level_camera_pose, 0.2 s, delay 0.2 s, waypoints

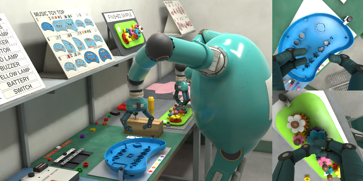R 240 613 1987, 0 100 0, 61 0 -79, 0, tips 0 -2 126, 12 1 128, -12 1 129. L -11 555 1457, 0 100 0, 98 0 22, 44, tips 0 31 129, 12 -30 130, -12 -30 131. Base. Camera 677, -1 25 97, 100 3 0
R560653747500600500561500421000t500500500i500500500m500500500 L497639614500600500598500522044t500500500i500500500m500500500 B500500500

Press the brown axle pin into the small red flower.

R559651736500600500561500421000t500502499i500497498m500497498 L497639614500600500598500521044t500499500i500501500m500501500 B500501500
